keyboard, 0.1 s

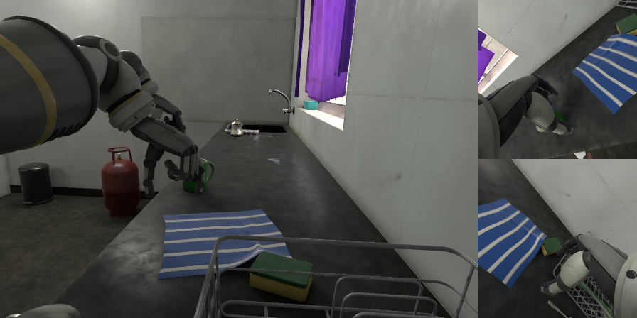R -93 152 415, 0 100 0, 99 0 17, 41, tips 13 2 105, 13 74 105, 5 37 63, -8 34 55, -18 33 50. L -181 130 744, -1 100 0, -99 -1 -17, 41, tips 13 -3 105, 13 -76 106, 5 -37 62, -8 -34 56, -18 -33 50. Camera 1141, 1 24 97, 100 -2 0

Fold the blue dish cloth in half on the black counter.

R> d11 f9 w9 q1 x8 thumb 0 4 0 index 0 -2 0 L> d16 f15 s10 q1 x8 thumb 0 -4 0 index 0 4 0
